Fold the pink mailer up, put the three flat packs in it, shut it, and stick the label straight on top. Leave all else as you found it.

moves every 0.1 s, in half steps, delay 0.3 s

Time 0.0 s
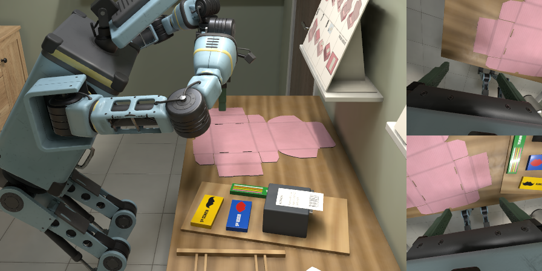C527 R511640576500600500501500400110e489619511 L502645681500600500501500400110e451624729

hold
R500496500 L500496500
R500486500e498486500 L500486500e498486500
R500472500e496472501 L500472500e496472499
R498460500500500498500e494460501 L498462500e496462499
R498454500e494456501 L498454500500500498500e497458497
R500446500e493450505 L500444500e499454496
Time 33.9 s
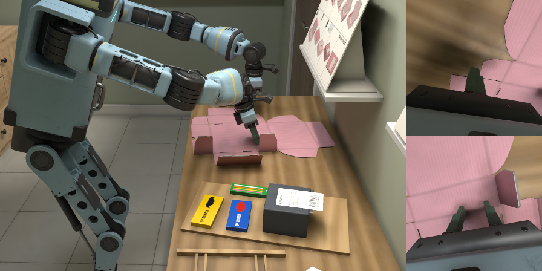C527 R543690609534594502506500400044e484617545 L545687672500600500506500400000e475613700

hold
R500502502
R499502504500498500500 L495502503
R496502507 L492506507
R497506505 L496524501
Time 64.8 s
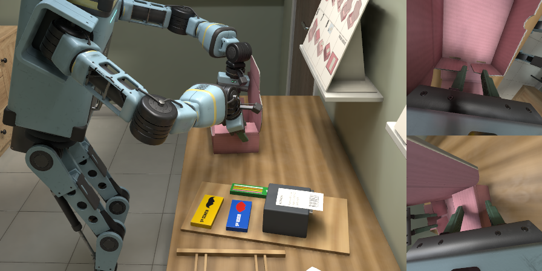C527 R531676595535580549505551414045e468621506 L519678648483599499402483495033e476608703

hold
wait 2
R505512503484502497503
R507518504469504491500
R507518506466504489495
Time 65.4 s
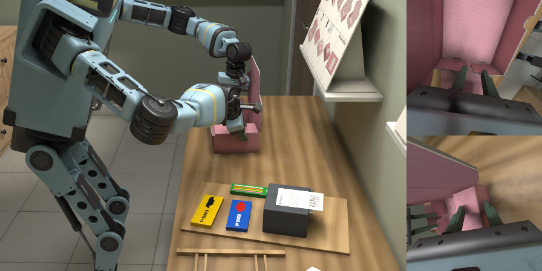C527 R531676595535580549505551414045e468621506 L519678648483599499402483495033e476608703

R505522503466504489494e526498540
R503524503464504488500
R503524503465502484496
R502524500467502481500
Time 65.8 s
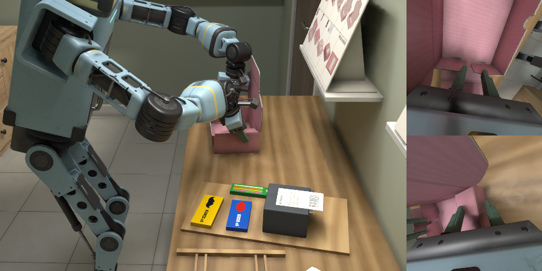C527 R532679595541586531505531405042e473621513 L519678648483599499402483495033e476608703

R500526498471502482495
R501524496482500488500
R503522497493500494492
R504516493
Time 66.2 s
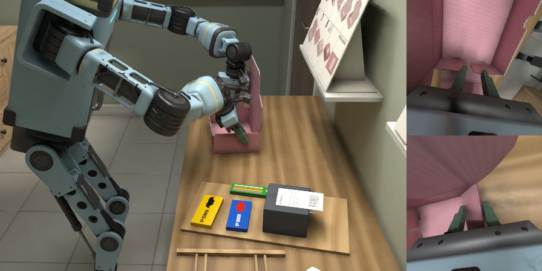C527 R532683596553584507505505400034e476623522 L519678648483599499402483495033e476608703

R504516493502500500490
R504514493500500500490
R503510495500500500490
R503508495500500502490
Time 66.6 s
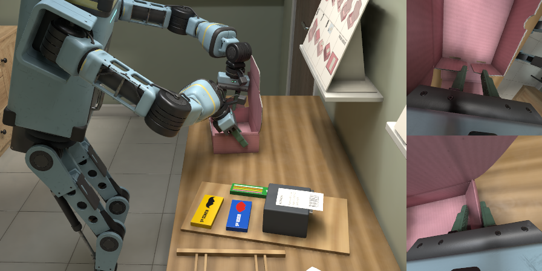C527 R532686595557582503505500400025e475624522 L519678648483599499402483495033e476608703

R503504495502500502491
R503504497502500502492
R502504498500500502493
R502502498498500502493
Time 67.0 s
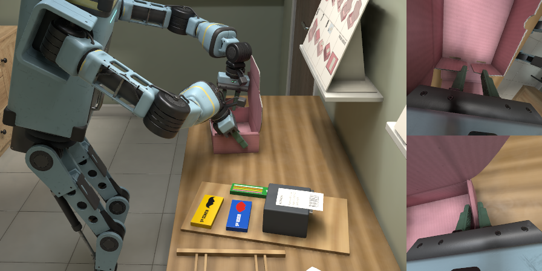C527 R532686593558582503506500400015e475624521 L519678648483599499402483495033e476608703

R502502500500500500494
R502502500500500500495
R502502500500500502495
R502502502500500502495
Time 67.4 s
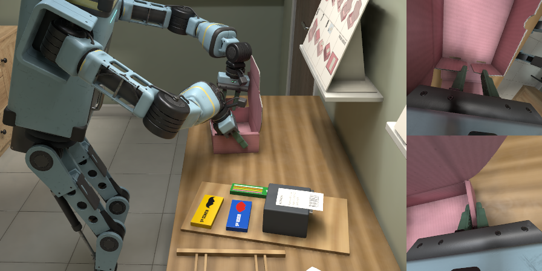C527 R532686593557582503506500400010e475624520 L519678648483599499402483495033e476608703

hold
hold
hold
hold
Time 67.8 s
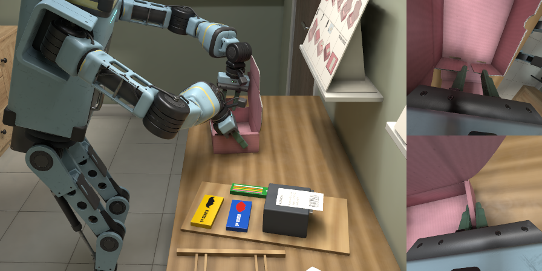C527 R532686593557582503506500400009e475624520 L519678648483599499402483495033e476608703

hold
R502502502500500500508
R502506502
R502512502
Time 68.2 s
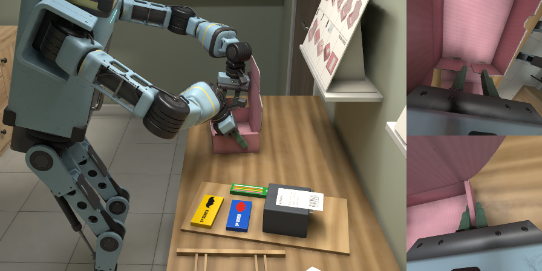C527 R532686593557582503506500400009e475624520 L519678648483599499402483495033e476608703

R502518502
R502524502
R502530502
R502530502
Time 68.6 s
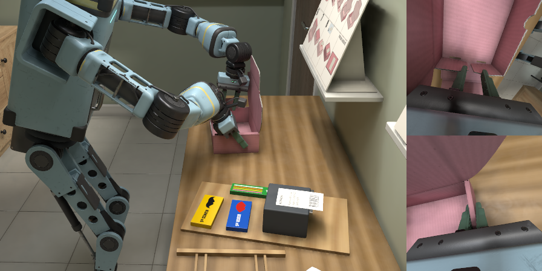C527 R532686593558582503506500400010e475625521 L519678648483599499402483495033e476608703

R502532502
R502532502
R502536502
R502538502
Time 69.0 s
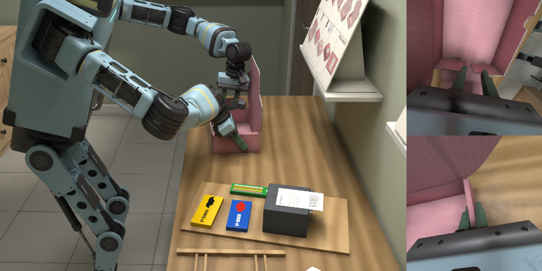C527 R532688593558581503505500400010e474626521 L519678648483599499402483495033e476608703

R502540502
R503538503500500498508
R503540503
R503540503
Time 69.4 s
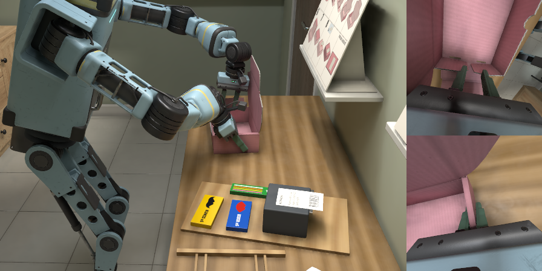C527 R532690593556583503505500400010e474626522 L519678648483599499402483495034e476608703

hold
hold
hold
R503536503 L505500505500498500496e501490504
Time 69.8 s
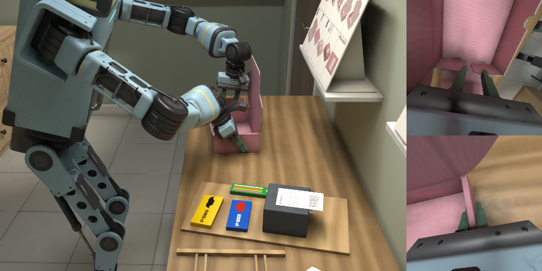C527 R532690593555583503505500400010e474626522 L519678648483599499402483495034e476608703

R505534503 L511474506500494498491
R505530503 L514456509499484496500
L514452513497474493496
R505528503 L512466521497468493500
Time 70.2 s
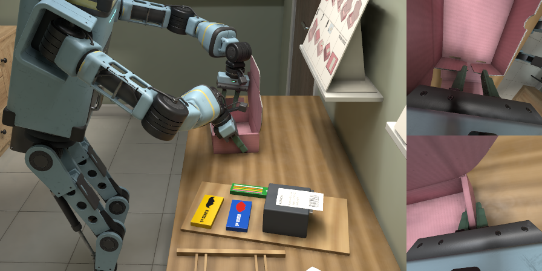C527 R531690593555583503505500400010e474626522 L519677649483599499402483493025e476605704

L511478525497466493497
L510488531497464493500
L509494533497464493496
L509500535497466493500
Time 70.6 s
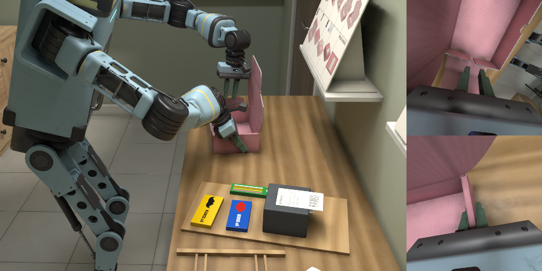C527 R531690593555584503506500400010e474626522 L521667652489599495404488474018e474602711

L507502536495466495497e479496539
L506504538495464495500e478496538
L507504536495464495500e476500536
L507502534493466494500e474502535
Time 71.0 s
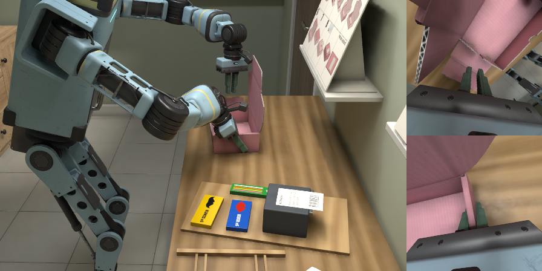C527 R532690593555584503506500400010e474626522 L522665659497600491414493449011e470601720

L507504536493466496496e474502533
L507506536493466496500
L507506534491466496495
L507510534490466498500
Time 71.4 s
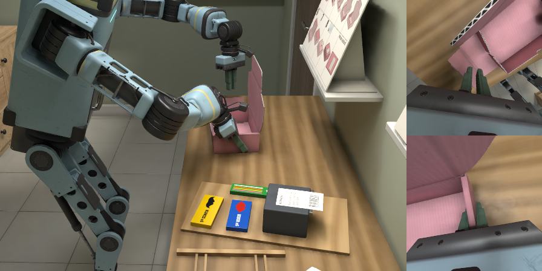C527 R532690593555584503506500400010e474626522 L523665667505599487431494428004e464601728

L509514535490466498500
L509516533490466498500
L509518533490466498500
L510522531488466497500
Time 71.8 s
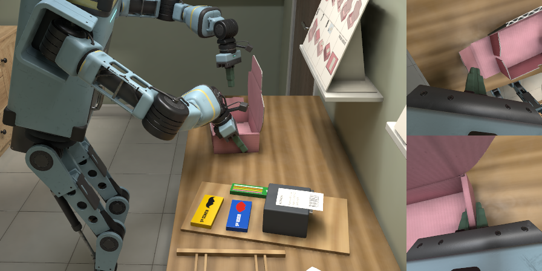C527 R532690593555584503506500400010e474626522 L524666675511598482452490413000e458603734

L512526529488466497500
L513526527488466497500
L511526525486468499500
L511528525486468499500e483508513
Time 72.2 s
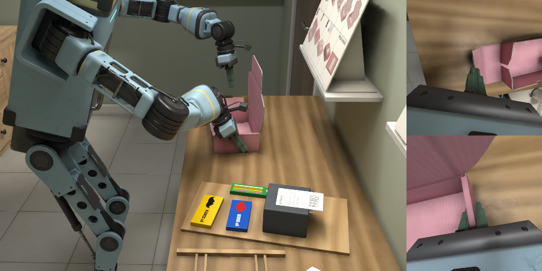C527 R532690593555584503506500400010e474626522 L526670682519596478476483404000e453605738

L512532521486470499500
L509548494482480500500
L506564462480494500500
L505558450482500498500
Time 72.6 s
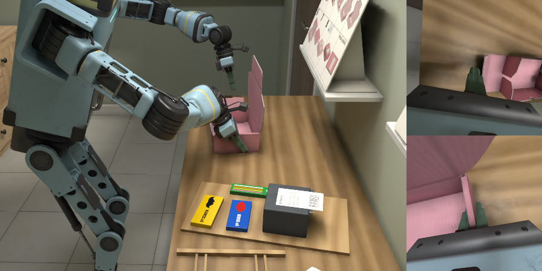C527 R532690593555584503506500400010e474626522 L527675688526593474500473404000e449608741

L506540454486500499500
L504528460492500500500
L504524462
L505516466
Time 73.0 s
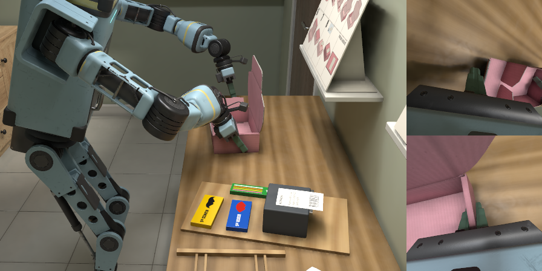C527 R532690593555584503506500400010e474626522 L528686680528588463505460408000e450615737

L504508470
L504494480
L502480482e508486500
L503468478
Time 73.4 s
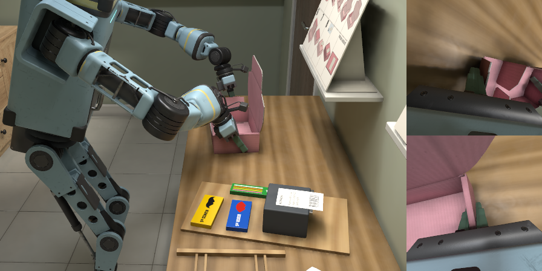C527 R532690593555584503506500400010e474626522 L529690672528588461505458409000e452618733

L502462472498500500514
L501462465498500500507
L502468462498500498520
L504476462
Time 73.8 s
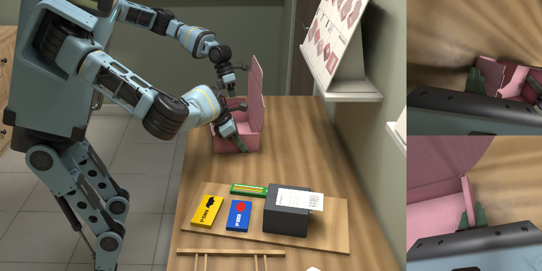C527 R532690593555584503506500400010e474626522 L529684669529588461506458409000e453615733

L504484464498500498531
L503492466497498495500
L502498470493498496513
L503502468491498496500
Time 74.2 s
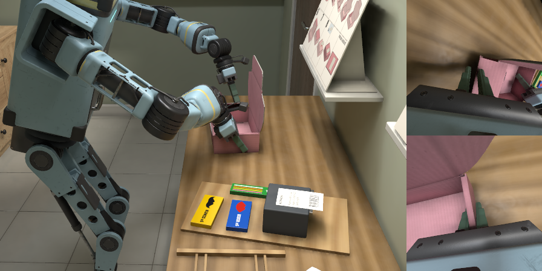C527 R532690593555584503506500400010e474626522 L529677662531587461505458410027e455613732

L504502462491498494500
L504504452493496492500
L505506448495496493500e513510478
L504504462
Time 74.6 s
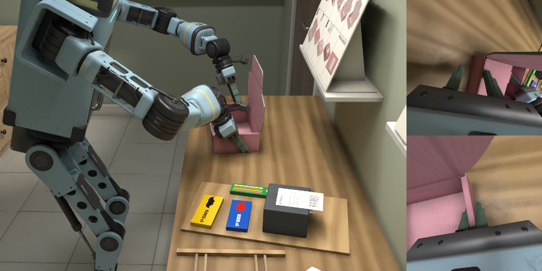C527 R532690593555584503506500400010e474626522 L530675655536583457505453412047e456616731

L505502487500500498503
L502504498500500500503
L502504500500500500496
hold
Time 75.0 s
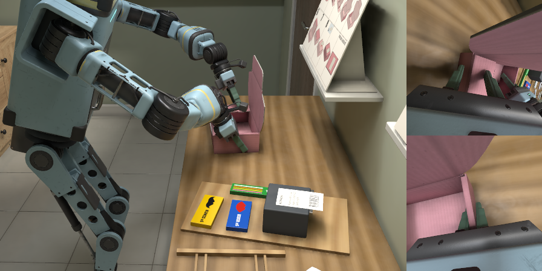C527 R532690593555584503506500400010e474626522 L530675646540580456505450413047e458617727

L504504501
hold
hold
L502512500515498499500
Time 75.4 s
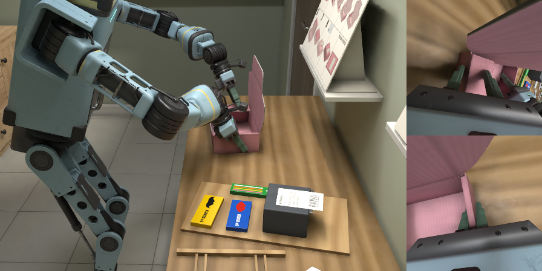C527 R532690593555584503506500400010e474626522 L530675646540580456505450413045e458617727

L500520500529494496503
L500522498536494493500
L502524498536496493496
L502524498537498491500
L502526500537496490496
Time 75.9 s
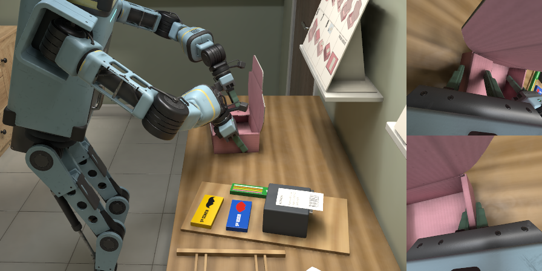C527 R532690593555584503506500400010e474626522 L530678646544585472506466406048e461618723

L502526502536496485500
L503526503532498484494e515510466
L503524505519500488500e508508481
L503520505506500493492
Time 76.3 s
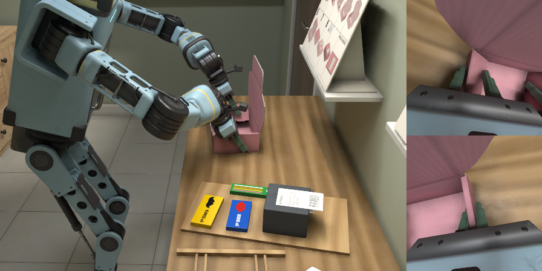C527 R532690593555584503506500400010e474626522 L529683646552585497507492401039e465620715

L502516509
L502514509500500502490
L502514509500500502490
L501512506500500502490
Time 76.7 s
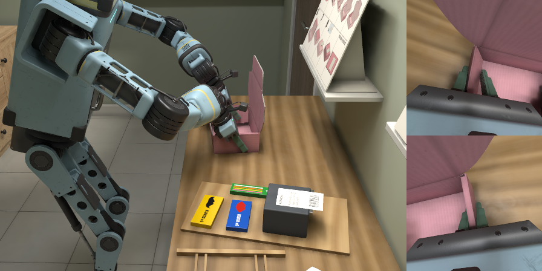C527 R532690593555584503506500400010e474626522 L529685647558581504507500400028e466621713

L501508506500500502490
L501506506500500502491
L501504504500500502492
L501504504500500502493
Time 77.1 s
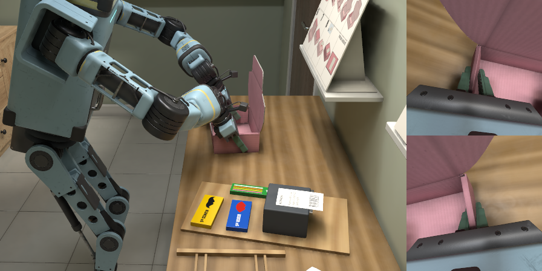C527 R532690593555584503506500400010e474626522 L529686648558581504506500400017e465622714

L502504502500500502493
L502504500502500502494
L502504500502500502495
L502504500500500502495
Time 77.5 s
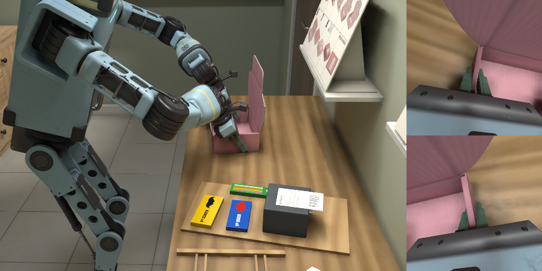C527 R532690593555584503506500400010e474626522 L529686649558581503506500400011e465621714

L502504498500500502495
hold
L502504498
hold
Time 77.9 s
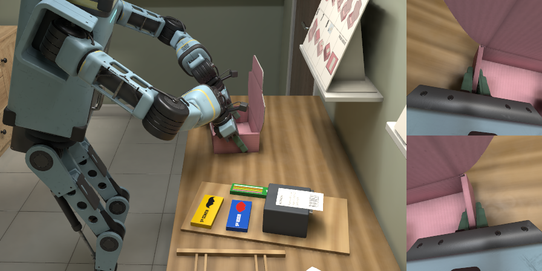C527 R532690593555584503506500400010e474626522 L529686649558582504506500400009e465621714

hold
L502504498500500502508
L502510498
L502516498
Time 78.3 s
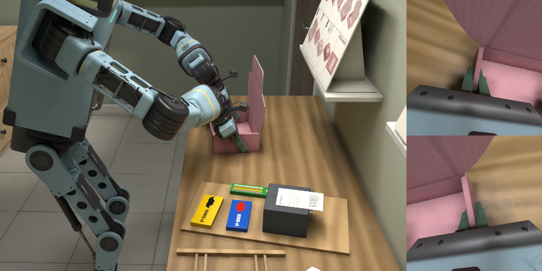C527 R532690593555584503506500400010e474626522 L529686649558582504506500400009e465621714

L502522498
L502526498
L502530498500500502508
L502530498
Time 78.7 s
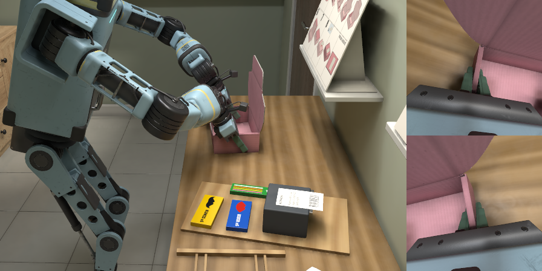C527 R532690593555584503506500400010e474626522 L529687649558581504507500400010e465622714

L502528498
L502530498
L502536498
L504538499
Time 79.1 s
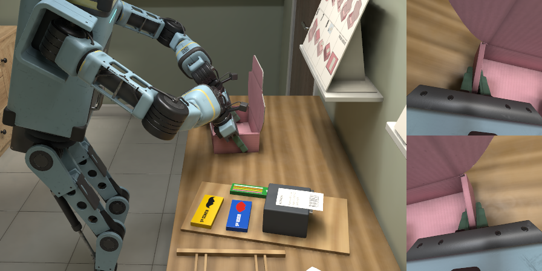C527 R532690593555584503506500400010e474626522 L529689649558582504507500400010e465623713

L504538499
L504540499
hold
L506540499
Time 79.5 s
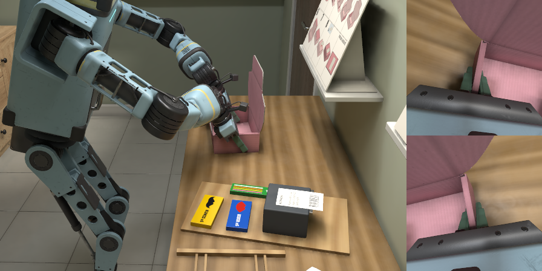C527 R532690593555584503506500400010e474626522 L529690649556583504507500400011e465623713

L506540499
hold
hold
hold
L506540499
hold
hold
L506542499
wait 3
L504516499500500498504
L502524498501502496509
L502520500
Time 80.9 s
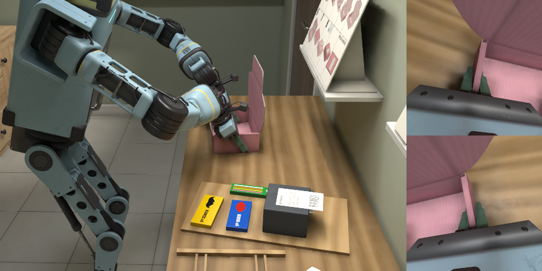C527 R532690593555584503506500400010e474626522 L529690649555583504507500400010e465623713

L500514500501502494514
L500506502502500492504
L497502503501500494476
L498502502
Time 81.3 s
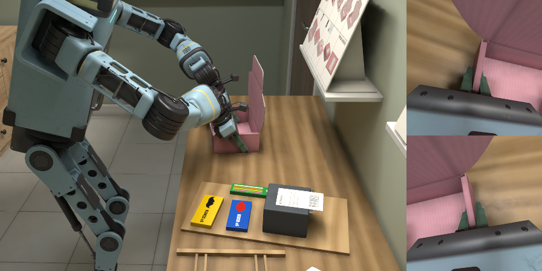C527 R532690593555584503506500400010e474626522 L529690649555584504507500400018e465624713

L500502500
hold
hold
hold
